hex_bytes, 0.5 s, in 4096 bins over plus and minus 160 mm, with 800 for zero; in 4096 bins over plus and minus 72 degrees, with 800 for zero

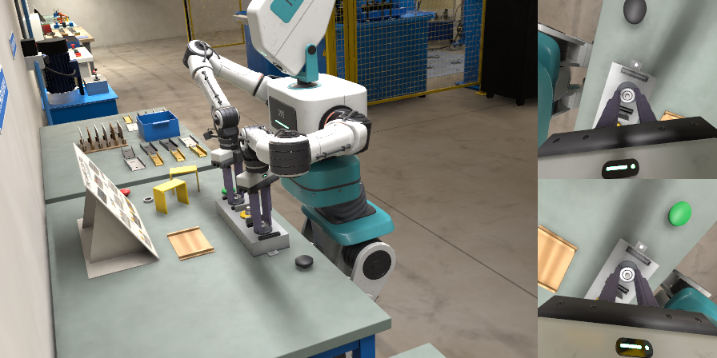R -161 690 1613, 0 100 0, 67 0 74, 32. L -73 690 1399, 0 100 0, -62 0 -78, 32. Base. Camera 1606, -3 37 93, 100 8 0

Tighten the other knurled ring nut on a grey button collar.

7FC7FA802800800845A2C8038048048017FFA8EA1A800800800
